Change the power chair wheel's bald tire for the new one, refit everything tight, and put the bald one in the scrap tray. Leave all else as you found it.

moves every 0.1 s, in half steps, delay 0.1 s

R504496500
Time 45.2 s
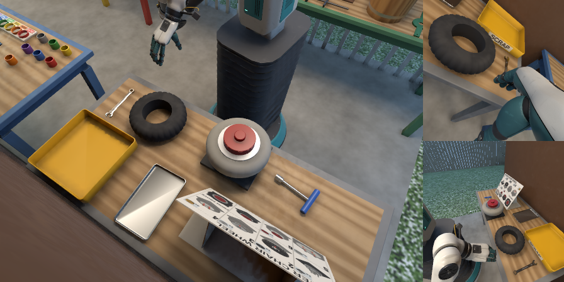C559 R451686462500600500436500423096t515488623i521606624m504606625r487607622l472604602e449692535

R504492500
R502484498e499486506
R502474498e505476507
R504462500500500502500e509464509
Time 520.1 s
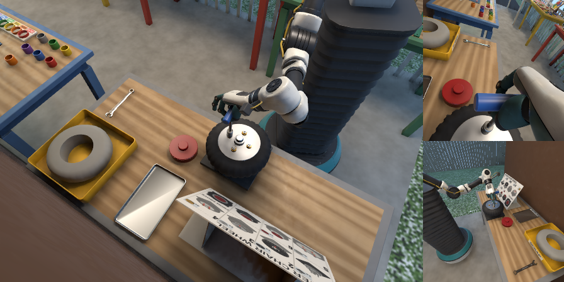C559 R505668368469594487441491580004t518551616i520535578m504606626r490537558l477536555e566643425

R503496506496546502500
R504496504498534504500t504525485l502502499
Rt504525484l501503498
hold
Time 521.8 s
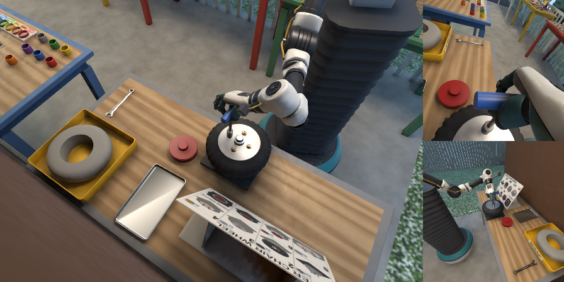C559 R505667368468594487442491581004t519553615i520537579m504606626r491537558l476538554e567643425

R504478496498456500500t503521486l503500500
R504494496500442498500
R503498494500440500500t502520487l502499501
R505498494500442500500t501520487l502499500
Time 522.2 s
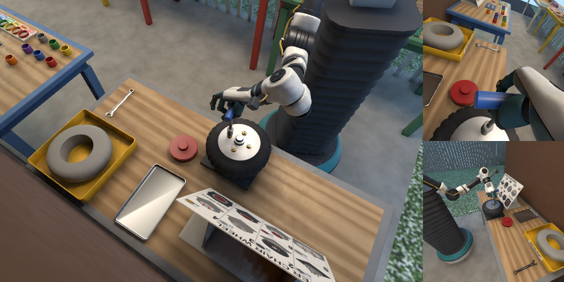C559 R505665366475594477418492557003t520553615i520537579m504606626r491537558l477537555e565650435

R505496494500442500500t500520487l502499498
R507494495500442500500l503499497
R506494497500442500500
R506494497498442500500
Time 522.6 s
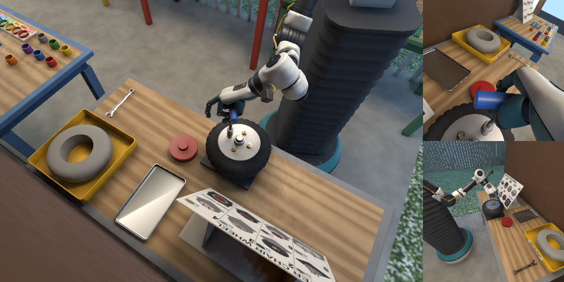C559 R507665364487594469402492518003t519553615i520537579m504606626r491537558l476536555e560654447

R506494497498446500500
R506494499500468500500
hold
R504496500500496500500
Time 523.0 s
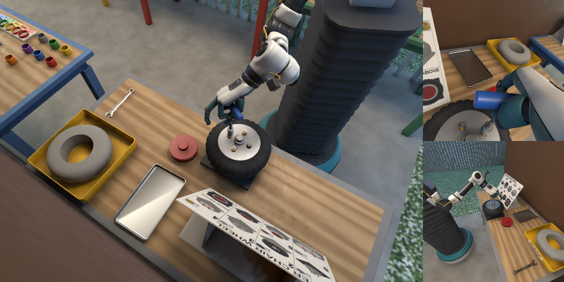C559 R508664363496594466401492487003t519553615i520537579m504606626r491537558l476536555e554654454

hold
R502498502500498500500
hold
R502496502500498500500
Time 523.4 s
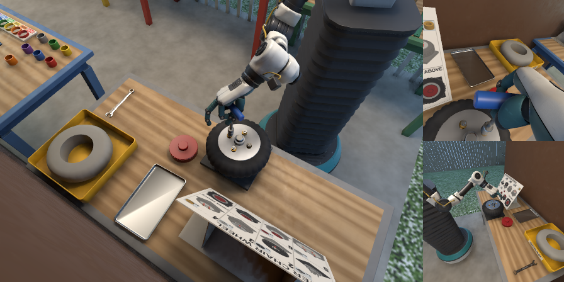C559 R508665363497594466402492485003t519553615i520537579m504606626r491537558l476536555e554654455

R504496500502496504500
R506498503503494506500
R506500503
R504500502
